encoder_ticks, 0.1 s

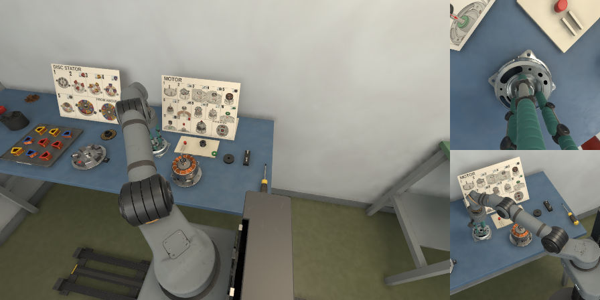R joints 39 20 74 42 -21 75 15, 439 -542 44, 0 -1 -100, -100 9 0, 38. Torso joints 855. Base. Camera -46 93 816, 12 -64 -76, -98 -18 0
2497,2278,2889,2525,1805,2906,2214,38,855,0,0,2048

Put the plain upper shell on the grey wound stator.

2500,2273,2894,2518,1804,2908,2213,14,855,0,0,2048
